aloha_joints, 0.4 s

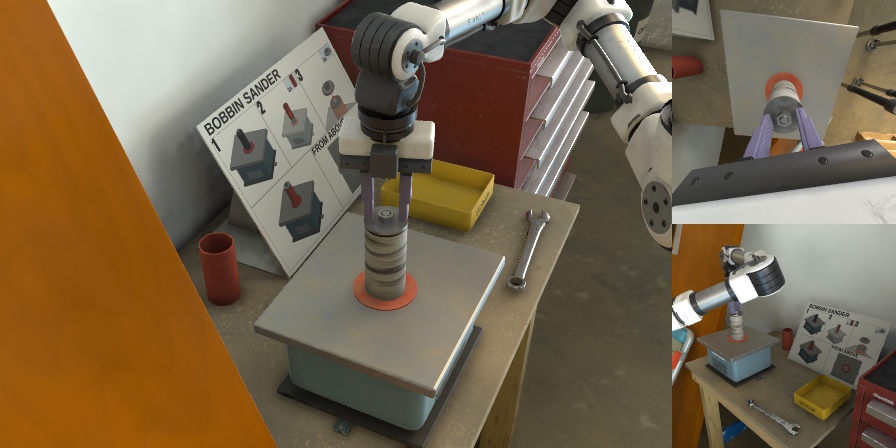R joints 51 110 -73 124 -64 92 -34, 591 102 287, 0 0 -100, -94 -35 0, 33. Torso joints 606. Base. Camera 250 823 877, 40 -69 -61, -88 -48 -3
[0.891, 1.920, -1.268, 2.163, -1.112, 1.614, -0.587, 0.30, 0.606, 0.000, 0.000, 0.000]

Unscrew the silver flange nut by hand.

[0.890, 1.919, -1.270, 2.162, -1.114, 1.611, 0.303, 0.30, 0.606, 0.000, 0.000, 0.000]
